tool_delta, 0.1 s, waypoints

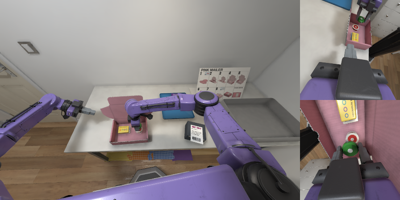R -85 627 296, 0 100 0, -8 0 100, 50. L -364 544 344, 84 54 1, 9 -11 -99, 0. Base. Head -9 50. Camera 726, 0 77 64, 100 0 0

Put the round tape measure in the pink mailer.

R500505545500500501490 L500500500500500500501 B500500500
